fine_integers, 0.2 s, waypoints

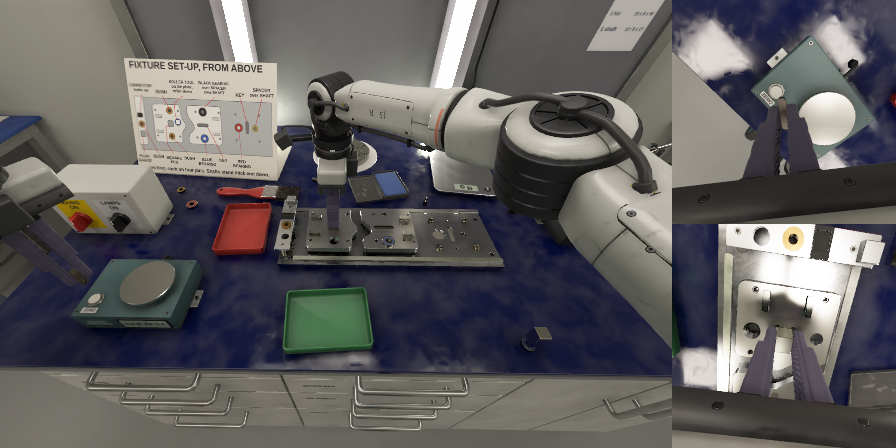R 583 5 60, 0 0 -100, 100 -2 0, 19. L 395 403 128, 0 0 -100, 83 -56 0, 9. Base. Head 0 46. Camera 150 0 485, 70 0 -72, 0 -100 0
58323,499,6030,-22447,-21937,23,1852,39531,40296,12832,27693,14810,2,900,0,0,0,-18,7973

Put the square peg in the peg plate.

58371,498,5581,-22464,-21940,-5,1407,39573,40295,12821,27696,14811,-6,675,-6,1,5,-25,7968
